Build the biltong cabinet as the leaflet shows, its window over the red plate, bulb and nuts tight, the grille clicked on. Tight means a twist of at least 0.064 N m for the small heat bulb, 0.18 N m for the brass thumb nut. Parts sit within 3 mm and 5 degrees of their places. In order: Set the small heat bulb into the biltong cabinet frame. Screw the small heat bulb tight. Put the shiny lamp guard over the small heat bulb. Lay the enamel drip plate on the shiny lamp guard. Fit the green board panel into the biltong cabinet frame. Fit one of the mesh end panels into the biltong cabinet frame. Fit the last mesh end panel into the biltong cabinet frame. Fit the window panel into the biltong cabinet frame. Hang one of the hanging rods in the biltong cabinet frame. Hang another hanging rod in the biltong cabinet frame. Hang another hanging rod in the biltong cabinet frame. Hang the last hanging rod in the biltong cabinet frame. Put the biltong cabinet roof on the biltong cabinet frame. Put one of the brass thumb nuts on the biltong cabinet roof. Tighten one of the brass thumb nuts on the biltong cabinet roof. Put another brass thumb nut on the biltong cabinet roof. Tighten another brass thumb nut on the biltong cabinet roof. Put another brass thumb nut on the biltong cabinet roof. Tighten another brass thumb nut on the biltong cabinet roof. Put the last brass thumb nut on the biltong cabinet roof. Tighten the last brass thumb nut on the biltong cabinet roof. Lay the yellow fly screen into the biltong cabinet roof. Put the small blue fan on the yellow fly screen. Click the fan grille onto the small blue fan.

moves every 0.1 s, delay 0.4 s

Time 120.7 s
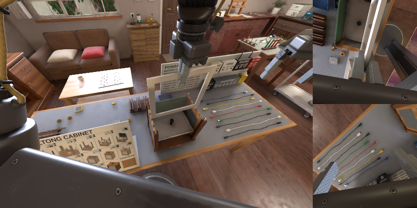C550 R614563324500600500402500521110e623494263 L524560316502600501527500404006e458483303 E512550

hold
hold
L500499499
hold
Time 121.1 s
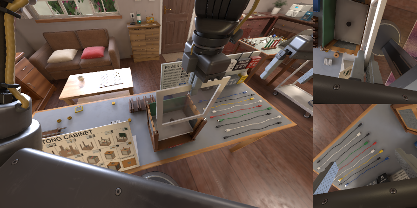C550 R614563324500600500402500521110e622494263 L529563307502600501526500403006e463484303 E512550

hold
hold
hold
hold
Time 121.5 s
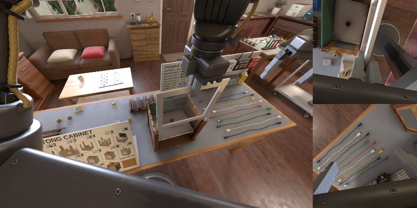C550 R614563324500600500402500521110e623494263 L529563306502600500526500403006e463484303 E512550

L500503499500500499500
L500508498
L500511499
L500510500
L500509500
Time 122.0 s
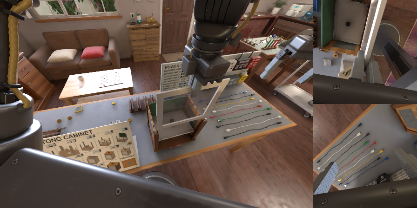C550 R614563324500600500402500521110e623494263 L529564306502600500526500403006e463484303 E512550

L500507499
L498504498
L497502498
L498502499
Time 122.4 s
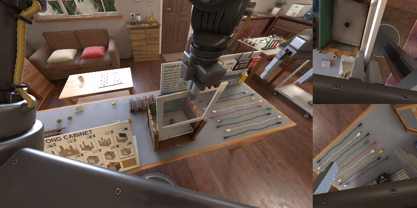C550 R614563324500600500402500521110e623494263 L529568306503600500526500403006e463486306 E512550

L500503500500500501500
L503504501499500502500
L505503502499500502500
L504501501500500502500
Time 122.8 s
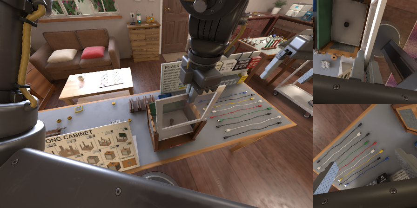C550 R614563324500600500402500521110e623494263 L529570306503600500526500403006e463488307 E512550

L501500500
hold
hold
hold
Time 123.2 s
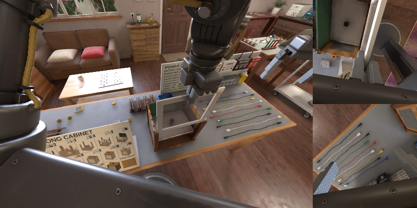C550 R614563324500600500402500521110e623494263 L530572306501600500526499403006e466488307 E512550

hold
L501510499
L501523499e505510509
L500536499e508516514
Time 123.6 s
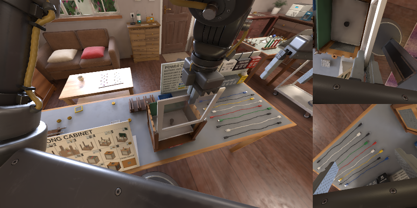C550 R614563324500600500402500521110e623494263 L530572306500600500526500403006e467488307 E512550

L500542500e510522517
L501545500e512525517
L501545501e512526516
L501542500e512525514
